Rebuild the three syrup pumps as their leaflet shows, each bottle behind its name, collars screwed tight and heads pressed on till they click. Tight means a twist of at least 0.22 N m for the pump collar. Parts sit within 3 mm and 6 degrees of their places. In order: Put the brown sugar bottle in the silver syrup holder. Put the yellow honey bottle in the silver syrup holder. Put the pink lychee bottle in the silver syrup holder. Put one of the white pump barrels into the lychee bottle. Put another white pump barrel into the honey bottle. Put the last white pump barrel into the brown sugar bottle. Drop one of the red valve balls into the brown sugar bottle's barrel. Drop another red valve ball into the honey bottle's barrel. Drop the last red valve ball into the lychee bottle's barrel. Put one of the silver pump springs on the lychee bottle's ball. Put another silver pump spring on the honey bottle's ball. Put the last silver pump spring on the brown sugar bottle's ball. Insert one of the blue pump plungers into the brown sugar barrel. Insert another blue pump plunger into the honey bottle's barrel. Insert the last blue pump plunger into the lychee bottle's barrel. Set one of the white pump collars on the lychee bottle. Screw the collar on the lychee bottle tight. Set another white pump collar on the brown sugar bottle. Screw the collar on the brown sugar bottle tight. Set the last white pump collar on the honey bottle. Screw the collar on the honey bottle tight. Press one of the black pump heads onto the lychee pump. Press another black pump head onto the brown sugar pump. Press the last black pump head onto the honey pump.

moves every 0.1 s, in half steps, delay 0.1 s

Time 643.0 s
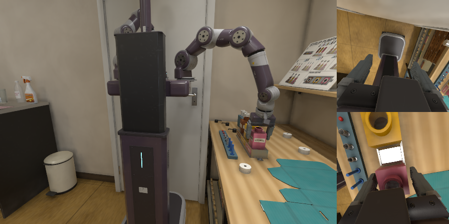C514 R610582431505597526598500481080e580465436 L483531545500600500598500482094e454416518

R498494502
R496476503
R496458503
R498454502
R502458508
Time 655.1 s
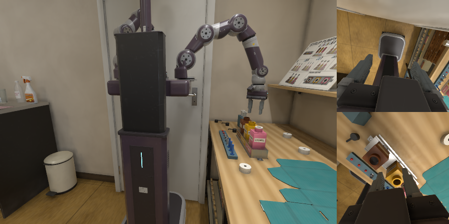C514 R624559472500600499576499435044e588442475 L483531545500600500598500482094e454416518

R523510595
R521510596
R520512598
R518512598
R520508600
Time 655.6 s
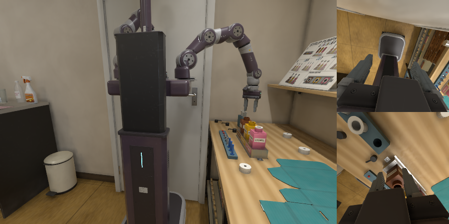C514 R631562499500600499576500435044e591448492 L483531545500600500598500482094e454416518

R521504598
R522500591
R522494581
R518494562
R512494538
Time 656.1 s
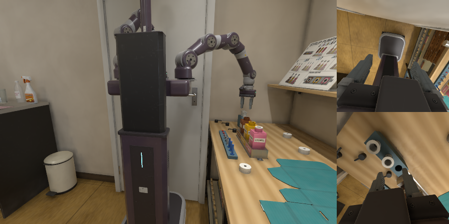C514 R637563522500600499576500435044e591455505 L483531546500600500598500482094e454416518

R505496517
hold
R498498498
hold
hold
hold
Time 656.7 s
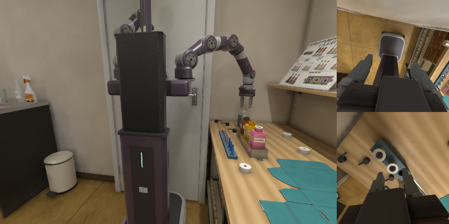C514 R638562525500600500576500435044e591456506 L483531546500600500598500482094e454416518

hold
R497498496
hold
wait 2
R498512498
R496526501
